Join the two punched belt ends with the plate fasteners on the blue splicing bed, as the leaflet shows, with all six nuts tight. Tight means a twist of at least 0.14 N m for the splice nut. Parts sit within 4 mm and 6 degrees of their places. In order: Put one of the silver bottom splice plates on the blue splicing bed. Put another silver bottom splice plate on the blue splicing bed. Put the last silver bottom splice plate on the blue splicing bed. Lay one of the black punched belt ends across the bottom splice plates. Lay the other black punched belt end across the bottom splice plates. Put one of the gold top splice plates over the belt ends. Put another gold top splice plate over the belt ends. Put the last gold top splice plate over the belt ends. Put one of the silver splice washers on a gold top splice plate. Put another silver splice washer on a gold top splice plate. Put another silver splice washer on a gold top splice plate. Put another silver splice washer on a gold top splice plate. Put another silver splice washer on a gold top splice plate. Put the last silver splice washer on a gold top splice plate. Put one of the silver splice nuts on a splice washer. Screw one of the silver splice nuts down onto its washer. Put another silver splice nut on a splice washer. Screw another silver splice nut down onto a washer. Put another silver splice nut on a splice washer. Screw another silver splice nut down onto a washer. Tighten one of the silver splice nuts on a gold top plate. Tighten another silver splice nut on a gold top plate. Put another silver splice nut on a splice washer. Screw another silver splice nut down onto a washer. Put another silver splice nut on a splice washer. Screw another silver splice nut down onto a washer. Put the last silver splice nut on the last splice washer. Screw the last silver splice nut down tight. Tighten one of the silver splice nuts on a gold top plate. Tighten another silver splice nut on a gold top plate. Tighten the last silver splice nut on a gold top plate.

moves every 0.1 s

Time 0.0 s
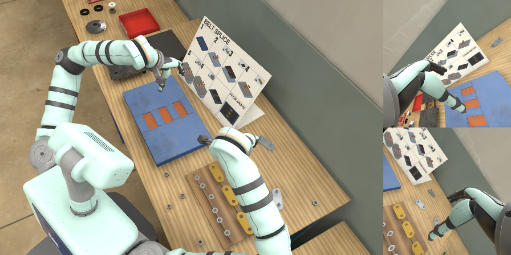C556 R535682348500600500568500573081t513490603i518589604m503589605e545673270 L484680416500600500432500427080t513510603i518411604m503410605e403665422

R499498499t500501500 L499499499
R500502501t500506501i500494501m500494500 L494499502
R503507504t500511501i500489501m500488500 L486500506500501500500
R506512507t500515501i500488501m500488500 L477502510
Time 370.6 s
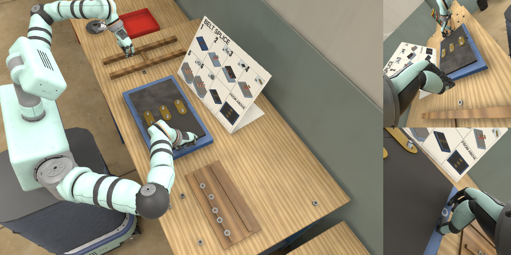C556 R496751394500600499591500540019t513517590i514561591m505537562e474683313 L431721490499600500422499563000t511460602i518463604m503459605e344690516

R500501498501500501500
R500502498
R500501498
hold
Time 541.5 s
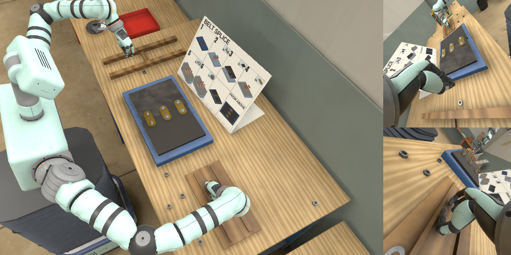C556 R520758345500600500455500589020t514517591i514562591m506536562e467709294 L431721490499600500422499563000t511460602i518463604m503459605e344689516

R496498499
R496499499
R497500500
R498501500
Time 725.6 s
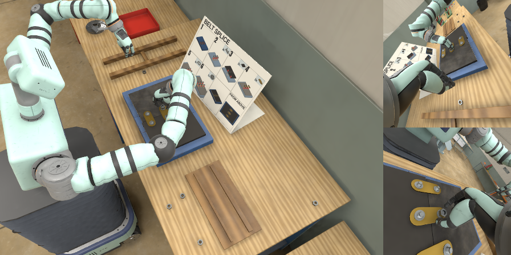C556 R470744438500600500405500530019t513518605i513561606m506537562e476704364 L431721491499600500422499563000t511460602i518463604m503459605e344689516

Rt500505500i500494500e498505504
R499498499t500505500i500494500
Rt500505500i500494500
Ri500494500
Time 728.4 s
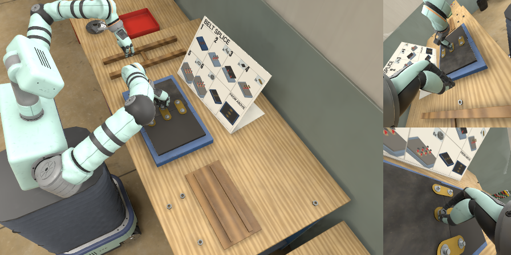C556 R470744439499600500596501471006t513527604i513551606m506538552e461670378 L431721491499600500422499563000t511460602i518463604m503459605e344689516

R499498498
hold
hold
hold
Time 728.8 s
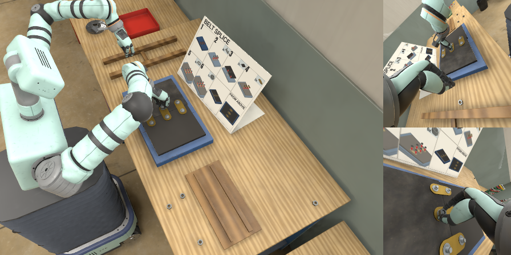C556 R470744439500600499594500467006t513526604i513551606m506538552e460670379 L431721491499600500422499563000t511460602i518463604m503459605e344689516

hold
hold
R499497498
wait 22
Rt500510497i502487496
R499498499t500505498i501494498
Rt501500500i500501500
Rt500499500
Rt500498500i500501500
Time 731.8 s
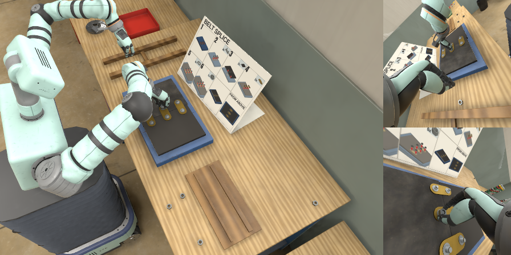C556 R470743439500600499594500467008t514525604i513553606m506538552e460670379 L431721491499600500422499563000t511460602i518463604m503459605e344689516

Rt500498500i500501500
Rt500497500i500502500
Rt500493500i500509499m500499504
Ri500507499m500499505
hold
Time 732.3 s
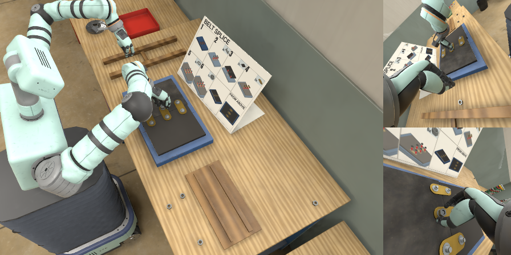C556 R470743439500600499594500467018t513518604i513561605m506537556e460670379 L431721491499600500422499563000t511460602i518463604m503459605e344689516

Rm499500505
R500499498501494500500m499500505
R499499498501482500500t499500500
R499498498500468500500m500500502
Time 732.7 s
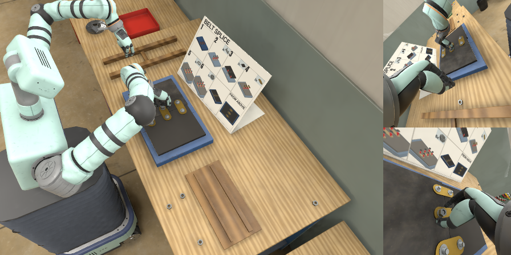C556 R470744439500600500599500486020t513517604i513562605m505537561e462670376 L431721491499600500422499563000t511460602i518463604m503459605e344689516

R500498498500457500500m500500501
R500499499500450500500
R500499499500448500500
R500499499501448501500
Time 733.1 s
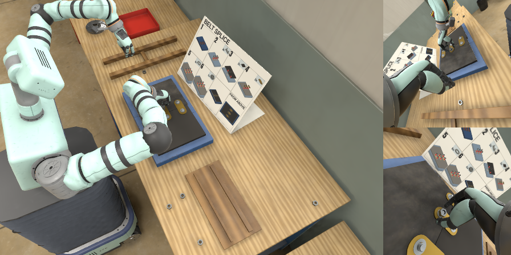C556 R470744439500600499582501558019t512517604i513562605m505537562e474680359 L431721491499600500422499563000t511460602i518463604m503459605e344689516

R500499499501447501500
R500499498501447500500
R500499498501448501500
R500498498501448501500
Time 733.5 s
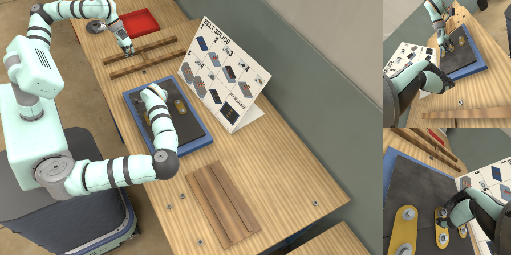C556 R470744438501600499515501599019t512517604i513562605m505537562e480692344 L431721491499600500422499563000t511460602i518463604m503459605e344689516

R500498499501448501500
R500498500501448501500
R500498500500447501500
R499499499500447501500
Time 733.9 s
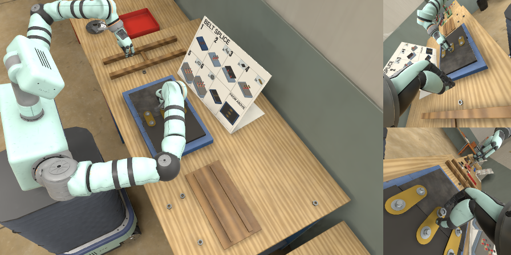C556 R471743438501600499440501580019t512518604i513562605m505537562e480702348 L431721491499600500422499563000t511460602i518463604m503459605e344689516

R498499499500448501500
R498498499500453501500
R498498499500462501500
R498499499500476500500
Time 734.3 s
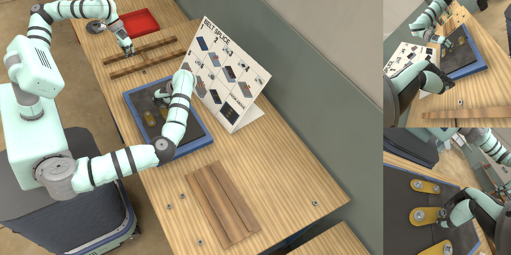C556 R470743439499600501405499532019t512518604i513562605m505537562e476705364 L431721491499600500422499563000t511460602i518463604m503459605e344689516

R499499499499490499500
hold
R499498498
R499498498500500500500
hold
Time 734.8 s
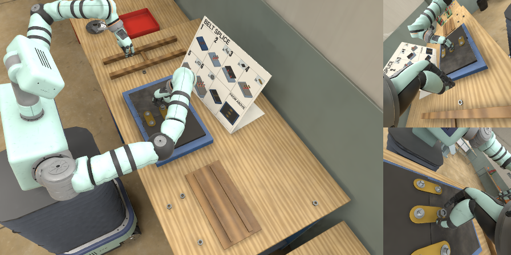C556 R470743439500600500403500523019t512518604i513562605m505537562e475705366 L431721491499600500422499563000t511460602i518463604m503459605e344689516

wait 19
Rt500502500
Rt500505500i500497500
hold
Rt500504500i500497500
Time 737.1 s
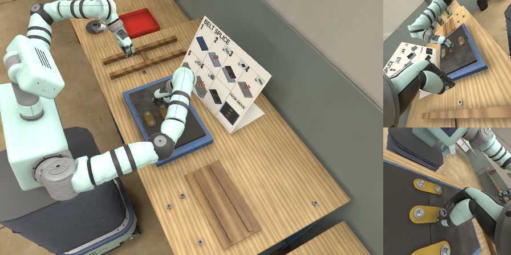C556 R470743439500600500403500523014t513522604i513559605m505537562e474705366 L431721491499600500422499563000t511460602i518463604m503459605e344689516

Rt500504500i500497500
Rt500504500i500497500
Ri500497500
Rt500504500i500497500
Rt500499500i500497500
Ri500497500
Ri500496500
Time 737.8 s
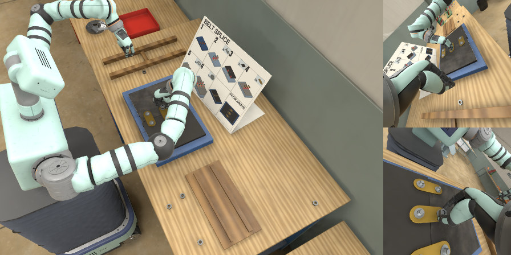C556 R470743439500600500403500523009t513524605i513554605m505537562e474705366 L431721491499600500422499563000t511460602i518463604m503459605e344689516

hold
Ri500496500
Rt500503500i500499500
Rt501507498i501495498m500500499
Rt501511497i501491497m500500497
R499499499500501500500
R499499499500511500500t501510497i501490497m500500497
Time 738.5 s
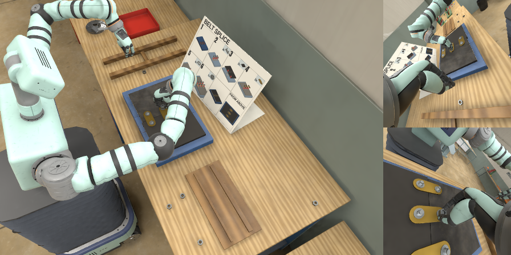C556 R470744439500600500403500524005t513526604i513551605m505537560e474705366 L431721491499600500422499563000t511460602i518463604m503459605e344689516

R499499498500524500500m500500497
R500499498500537500500
R500499498500547500500m500500497
R500498498501551499500
